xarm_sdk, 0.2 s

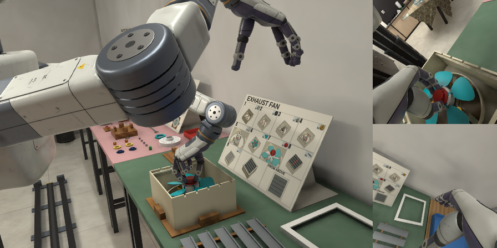R 622 -123 1260, 0 0 -100, 100 0 0, 96, tips 15 -12 123, 21 106 124, 4 106 125, -13 107 122, -28 104 102. L 483 122 902, 0 -1 -100, 98 -19 0, 20, tips 14 -28 124, 24 -64 125, 6 -62 125, -10 -43 56, -22 -42 51. Base. Camera 353 -762 1346, 14 95 -29, 98 -17 -8
right.set_servo_cartesian([622.4, -123.0, 1260.3, 180.0, 0.0, 90.0])
right.set_gripper_position(850)
right.move_thumb(15.0, -12.0, 123.1)
right.move_index(21.1, 105.6, 124.2)
right.move_middle(4.0, 106.2, 125.3)
right.move_ring(-12.5, 106.7, 121.6)
right.move_little(-28.1, 104.4, 102.2)
left.set_servo_cartesian([483.4, 121.9, 902.0, 179.9, 0.3, 79.2])
left.set_gripper_position(175)
left.move_thumb(14.3, -28.1, 124.0)
left.move_index(23.8, -63.8, 125.2)
left.move_middle(6.1, -61.9, 124.9)
left.move_ring(-10.4, -43.2, 55.6)
left.move_little(-21.9, -42.0, 50.8)
base.move(0.0, 0.0, 0.0)

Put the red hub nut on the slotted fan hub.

right.set_servo_cartesian([622.4, -122.7, 1260.0, 180.0, 0.0, 90.0])
right.move_thumb(14.9, -11.9, 123.1)
left.set_servo_cartesian([483.8, 122.8, 902.0, 179.9, 0.3, 83.4])
left.set_gripper_position(46)
left.move_thumb(14.8, -30.6, 123.5)
left.move_index(23.8, -62.3, 124.7)
left.move_middle(6.1, -61.4, 124.4)
left.move_ring(-10.1, -42.7, 55.7)
left.move_little(-21.5, -42.0, 50.8)
